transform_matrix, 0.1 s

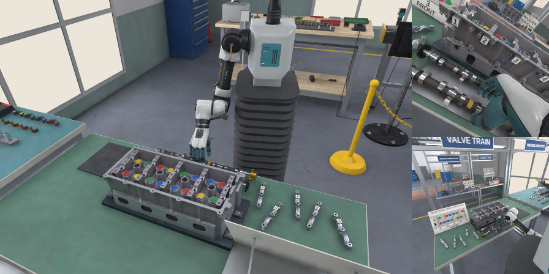R 421 -254 64, -1 17 -99, 97 -23 -5, 44, tips 14 17 125, 21 77 125, 4 77 125, -12 77 122, -28 80 109. Base. Camera 1386 -73 853, -81 -15 -57, -17 99 -3
matrix: 0.236 0.972 -0.015 0.421 0.958 -0.231 0.168 -0.254 0.159 -0.054 -0.986 0.064; gripper: 0.044; thumb: 0.014 0.017 0.125; index: 0.021 0.077 0.125; middle: 0.004 0.077 0.125; ring: -0.012 0.077 0.122; little: -0.028 0.080 0.109
base: 0.000 0.000 0.000

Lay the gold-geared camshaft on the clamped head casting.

matrix: 0.236 0.972 -0.015 0.421 0.958 -0.231 0.168 -0.254 0.160 -0.054 -0.986 0.059; gripper: 0.045; index: 0.021 0.077 0.126; middle: 0.004 0.077 0.126; little: -0.027 0.079 0.109
